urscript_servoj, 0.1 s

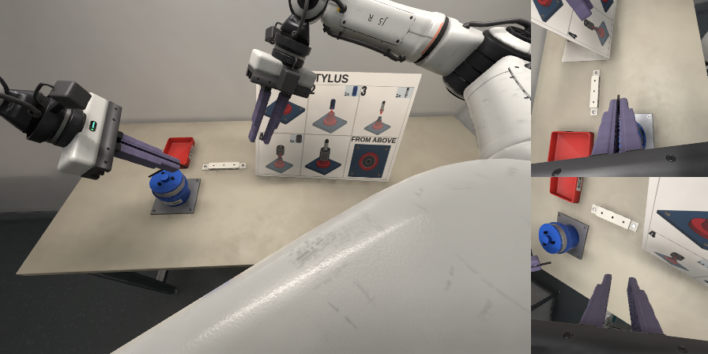R joints 91 58 -79 102 -69 86 -120, 446 -203 182, -4 40 -92, -27 -89 -38, 26. L joints 98 35 -96 96 -65 59 -59, 477 5 169, 0 -56 -83, -91 34 -22, 3. Torso joints 378. Base. Head -30 53. Camera 134 -38 489, 52 -30 -80, -50 -86 0
servoj([1.5808, 1.0168, -1.3743, 1.7721, -1.2004, 1.5087, -2.0967]) # right
rq_move(203) # right
servoj([1.7137, 0.6069, -1.6672, 1.6716, -1.1285, 1.0379, -1.0237]) # left
rq_move(248) # left
set_torso([0.378])
set_base([0.000, 0.000, 0.0000])
set_head([-0.5267, 0.9260])

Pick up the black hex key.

servoj([1.5809, 1.0342, -1.3767, 1.7859, -1.2100, 1.5174, -2.0926]) # right
servoj([1.7782, 0.5567, -1.7311, 1.6402, -1.1154, 1.0548, -0.5955]) # left
rq_move(255) # left
set_base([0.000, 0.000, -0.0002])
set_head([-0.5257, 0.9250])
